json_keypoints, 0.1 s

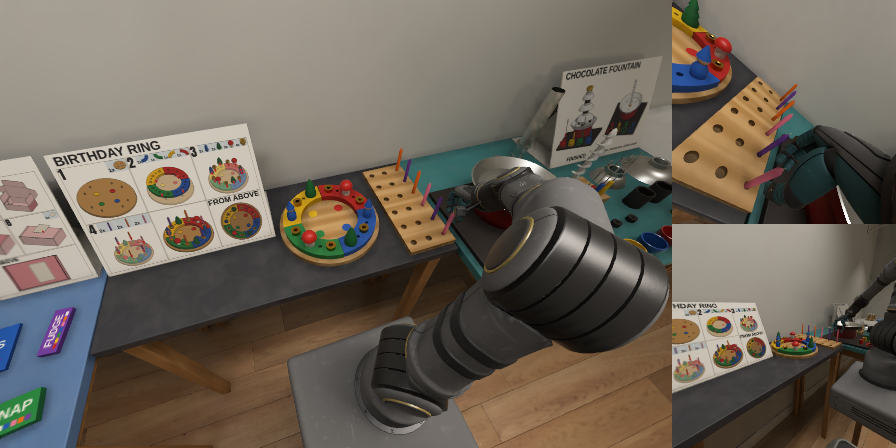R 342 -292 101, 0 0 -100, 96 -26 0, 25, tips 13 21 104, 18 58 105, 3 59 105. Base. Camera 11 133 617, 60 -20 -78, -32 -95 0
{"arm": {"points": [341.6, -292.4, 220.5, 320.2, -286.4, 100.5, 363.6, -298.2, 100.6], "thumb": [12.7, 20.6, 103.8], "index": [17.7, 57.7, 105.0], "middle": [3.4, 58.7, 104.8]}, "base": [0.0, 0.0, 0.000]}

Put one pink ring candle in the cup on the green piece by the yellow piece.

{"arm": {"points": [343.8, -290.5, 198.4, 321.3, -284.9, 78.4, 366.3, -297.2, 78.4], "thumb": [12.8, 19.6, 103.9], "index": [17.6, 58.8, 105.1], "middle": [3.3, 59.4, 105.1]}, "base": [0.0, -0.1, 0.000]}
